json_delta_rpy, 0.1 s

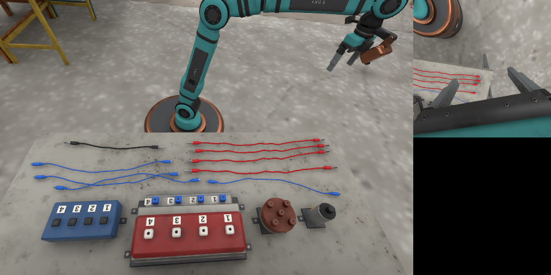R 524 467 305, 0 0 -100, 0 100 0, 110. Base. Camera 892 -355 720, -50 32 -81, 44 89 8

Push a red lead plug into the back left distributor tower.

{"arm": {"position": {"x": 2.6, "y": -1.9, "z": -2.8}, "rotation": {"roll": -0.1, "pitch": 0.1, "yaw": -0.2}}}
